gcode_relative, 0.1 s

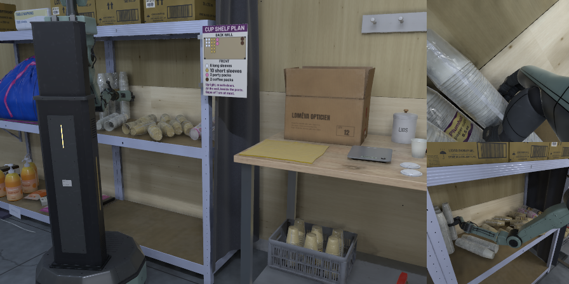R 955 95 1009, 90 36 -26, 37 -93 1, 61, tips 19 16 149, 27 96 150, 5 97 150, -16 94 145. Base. Camera -1814 -900 1326, 97 11 -23, 11 -99 -1

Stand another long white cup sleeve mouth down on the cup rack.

G91 G1 X0.1 Y0.1 Z-2.2 A0.0 B0.0 C0.0 S46.7
